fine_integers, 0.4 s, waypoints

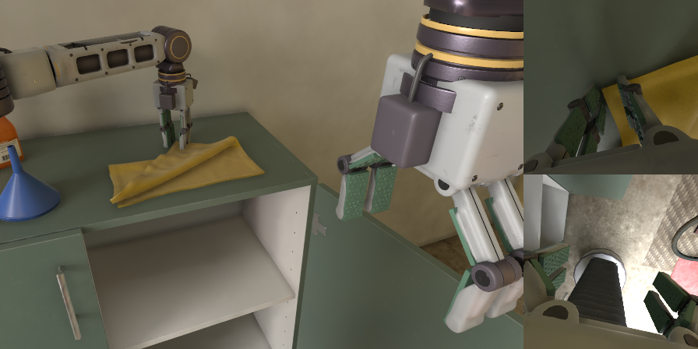R 507 28 1100, 0 0 -100, 0 -100 0, 112. L 490 783 872, 0 0 -100, 82 -57 0, 28. Camera 298 -136 1306, 37 78 -50, 91 -41 4
50659,2839,110013,31401,3,-30,11191,49016,78332,87160,27801,14601,-5,2805

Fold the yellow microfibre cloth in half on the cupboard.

50672,2897,109988,31406,6,-16,11200,49166,78219,86813,27935,14519,-121,1397
